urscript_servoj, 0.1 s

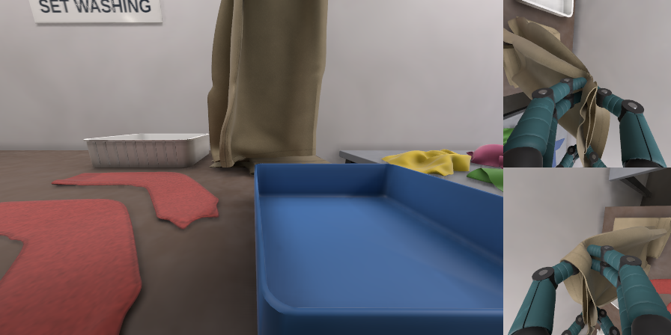R joints 155 56 -70 73 -100 99 43, 618 -135 486, 72 -3 -69, -69 -11 -72, 0, tips 0 -7 143, 12 8 145, -12 7 144. L joints 160 42 -79 66 -94 91 63, 614 9 469, 72 -3 -69, 69 9 72, 1, tips 0 10 144, 12 -9 145, -12 -8 145. Torso joints 354. Base. Head 0 15. Camera 185 0 124, 97 0 -26, 0 -100 0
servoj([2.6991, 0.9763, -1.2175, 1.2736, -1.7447, 1.7245, 0.7425]) # right
rq_move(255) # right
set_thumb([0.000, -0.007, 0.143]) # right
set_index([0.012, 0.008, 0.145]) # right
set_middle([-0.012, 0.007, 0.144]) # right
servoj([2.7982, 0.7348, -1.3857, 1.1548, -1.6400, 1.5906, 1.0930]) # left
rq_move(253) # left
set_thumb([0.000, 0.010, 0.144]) # left
set_index([0.012, -0.009, 0.145]) # left
set_middle([-0.012, -0.008, 0.145]) # left
set_torso([0.354])
set_base([0.000, 0.000, 0.0000])
set_head([0.0009, 0.2627])

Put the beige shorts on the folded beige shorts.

servoj([2.6607, 1.0035, -1.2141, 1.3074, -1.7612, 1.6790, 0.7576]) # right
set_thumb([0.000, 0.010, 0.134]) # right
set_index([0.012, -0.005, 0.139]) # right
set_middle([-0.012, -0.005, 0.138]) # right
servoj([2.7840, 0.7128, -1.4006, 1.1422, -1.6675, 1.5663, 1.0886]) # left
rq_move(255) # left
set_thumb([0.000, -0.008, 0.134]) # left
set_index([0.012, 0.005, 0.139]) # left
set_middle([-0.012, 0.006, 0.138]) # left
